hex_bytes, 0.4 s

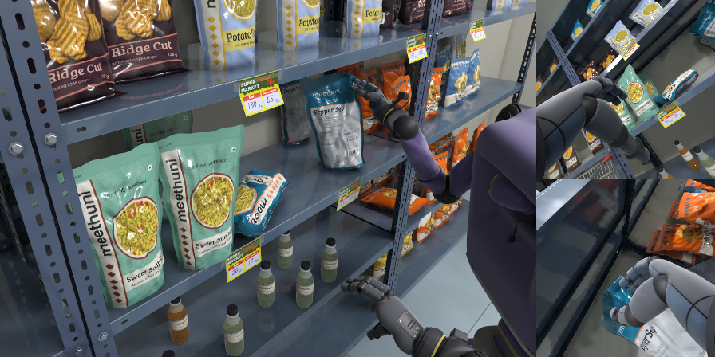R 264 359 1284, -89 -37 25, 27 0 96, 36, tips 17 14 105, 26 66 107, 7 66 107. L 166 573 577, -63 53 57, 41 85 -33, 83, tips 17 11 104, 26 -92 107, 7 -92 107. Camera 1547, 0 46 89, 100 1 0

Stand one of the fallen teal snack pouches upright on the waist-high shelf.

7A378E7C288776F8278FA800800800800800800800800800800800800800800800000800800800800800800800800800
